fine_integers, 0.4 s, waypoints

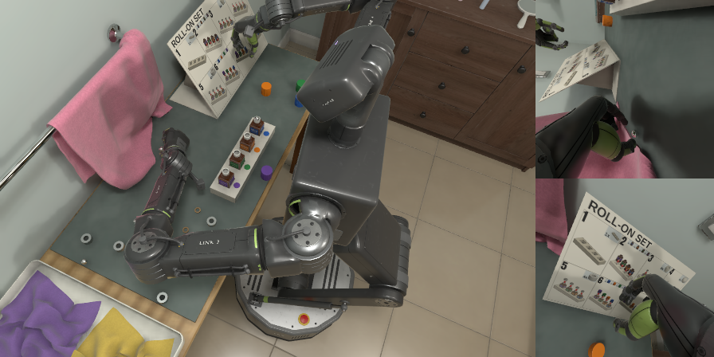R 352 -426 982, 0 1 -100, 91 -42 -1, 33, tips 15 23 124, 23 71 125, 6 71 125, -10 41 66, -21 39 60. L 511 -92 827, 70 -15 -70, 20 98 -1, 16, tips 15 -25 124, 16 -67 125, 7 -43 74, -10 -40 66, -21 -39 59. Base. Camera 95 491 1836, 7 -49 -87, -97 -25 6
35169,-42639,98243,-26443,-16846,6,3287,1507,2289,12436,2342,7070,12506,634,7082,12499,-971,4062,6571,-2128,3919,5956,51117,-9195,82695,2337,23341,-1067,1574,1544,-2455,12422,1555,-6747,12495,661,-4313,7391,-997,-4008,6590,-2098,-3944,5943,0,0,0

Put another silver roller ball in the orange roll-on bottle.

35167,-42634,98243,-26446,-16848,-12,3293,1519,2267,12440,2364,7036,12503,632,7109,12579,-970,4059,6546,-2108,3858,5927,53297,-10059,80469,2422,23323,-1037,1640,1445,-2456,12488,1464,-6911,12558,665,-4325,7406,-997,-4008,6517,-2111,-3928,5966,13,-1,1
